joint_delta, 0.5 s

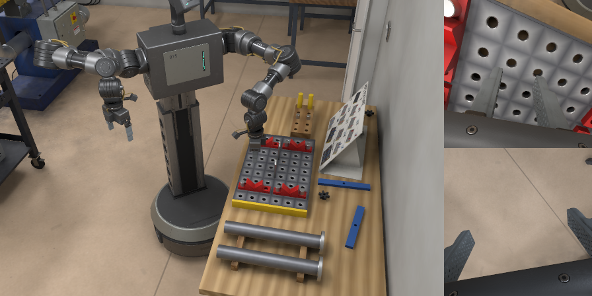R joints 147 56 -132 132 -77 27 -138, 376 -383 1172, 0 0 -100, 90 45 0, 110. L joints 100 15 -115 93 -67 8 -131, 543 141 979, 1 0 -100, -89 46 0, 37. Torso joints 814. Base. Camera 1838 -527 2238, -72 28 -64, 39 92 -3

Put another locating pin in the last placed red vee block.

R497501499501501496501500 L513692478729501416619500 T502 B500500500
